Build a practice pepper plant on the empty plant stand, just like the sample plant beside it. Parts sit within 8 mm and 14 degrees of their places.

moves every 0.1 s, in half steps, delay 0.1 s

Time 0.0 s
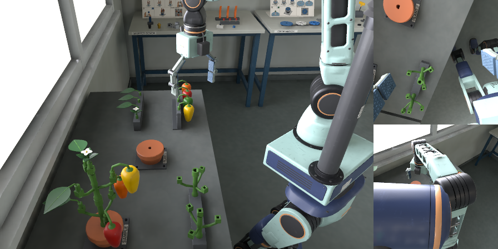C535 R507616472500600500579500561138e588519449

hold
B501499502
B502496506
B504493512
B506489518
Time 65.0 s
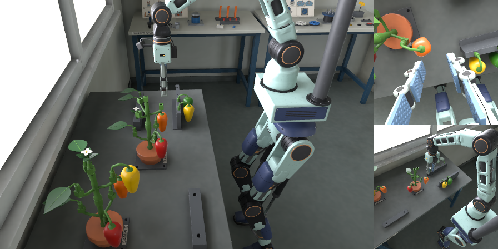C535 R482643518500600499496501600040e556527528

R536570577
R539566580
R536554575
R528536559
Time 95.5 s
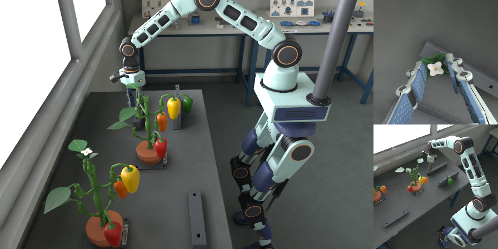C535 R446675540500600500426500568035e521558540

R514406499
R525400489
R532402479
R537408466
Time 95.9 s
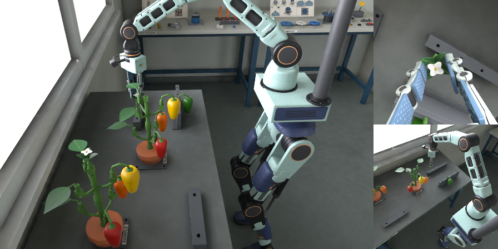C535 R449658539499600500426499568034e528549539

R536412456
R535414448
R534416442
R534420438
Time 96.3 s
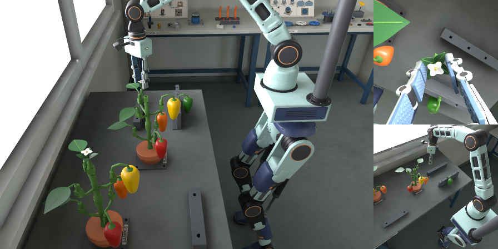C535 R457636529499600500426499568034e542536534

R533424434
R529430429
R526434425
R522440419
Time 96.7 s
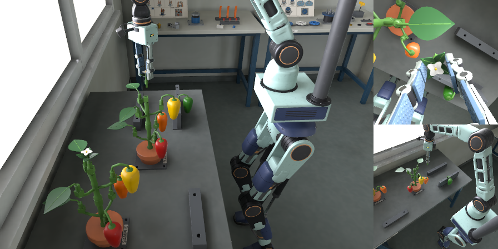C535 R464620514499600500426500568034e549530529

R517444412
R508456407
R502468405
R494484420
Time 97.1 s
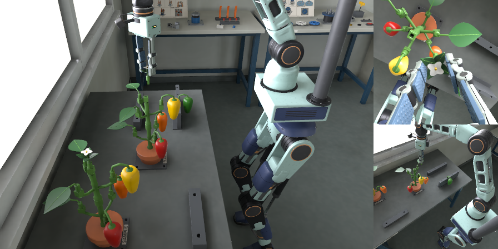C535 R467608494500600500426500568034e549531522

R490496443
R493502471
hold
R500500500
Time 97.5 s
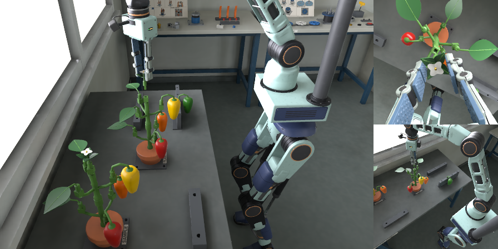C535 R465607484500600500426500568034e546533518

hold
R498502500
R498514500
R500526502500500498500
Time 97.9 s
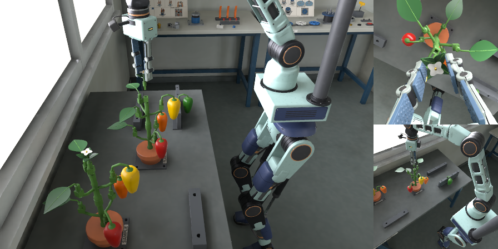C535 R465607484500600500426500568034e546533518

R500530502
R500526500
R500522500
R500520500
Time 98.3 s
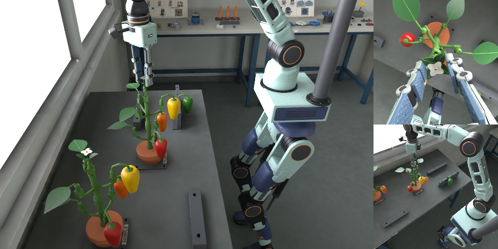C535 R465614484501600499426501568034e545534518

R500522500
R500524500
R500516500
hold
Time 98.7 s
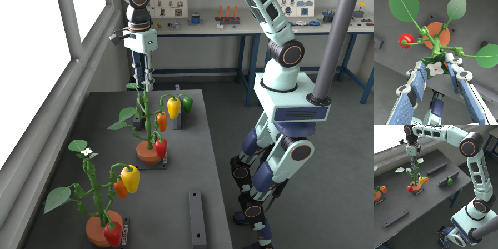C535 R465618484501600499426501568034e544535518

hold
R500504500502500500523
hold
hold
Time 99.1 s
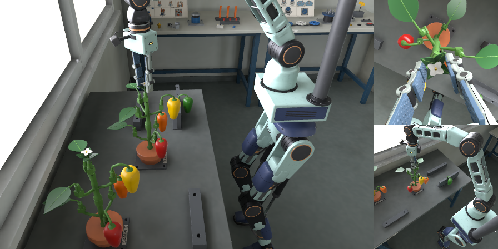C535 R465618484500600500426501568035e544535518

hold
hold
hold
R500492500
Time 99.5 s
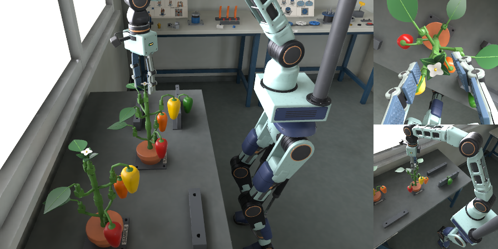C535 R465619484501600500426500568058e544535518

R500476500
R500454500
R500436500
R500426500
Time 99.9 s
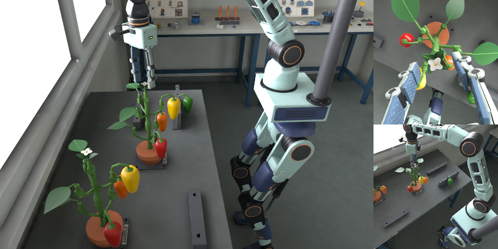C535 R465612484501600500426500568058e545534518

R500424500
R500434500
R500450500
R500470500
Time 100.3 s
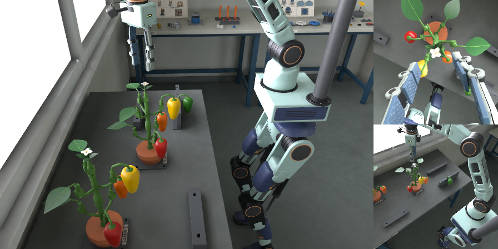C535 R465595484500600500426500568058e546534518

R500488500
R500498500
hold
hold
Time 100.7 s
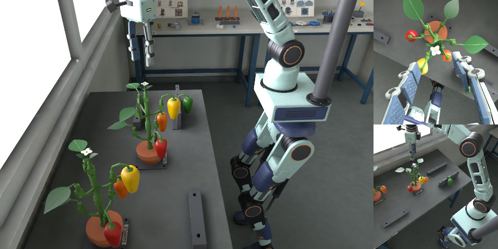C535 R465594484501600500426500568058e545534518

hold
hold
hold
hold
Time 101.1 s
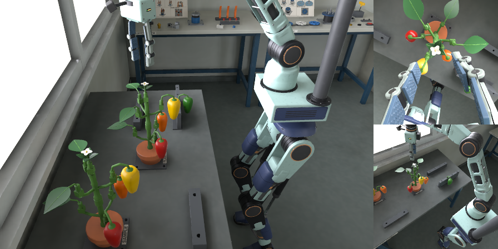C535 R465594484501600500426500568058e545534518

hold
hold
hold
hold
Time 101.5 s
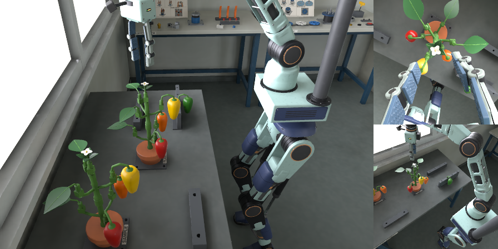C535 R465594484501600500426500568058e545534518

done
